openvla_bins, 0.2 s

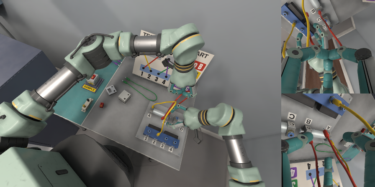R 164 128 628, -55 21 81, -74 -56 -36, 65, tips 0 -41 146, 35 20 147, -35 20 146. L 174 -2 528, 23 56 79, 38 -80 46, 0, tips 0 8 133, 7 -1 133, -8 -5 134. Base. Camera 765, 9 -47 -88

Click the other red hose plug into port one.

125 127 135 128 128 128 103 128 133 128 123 125 128 132 126 128 128 128 128 128 128 128 0 128 127 128 127 129 127 129 129 127 128 128 128
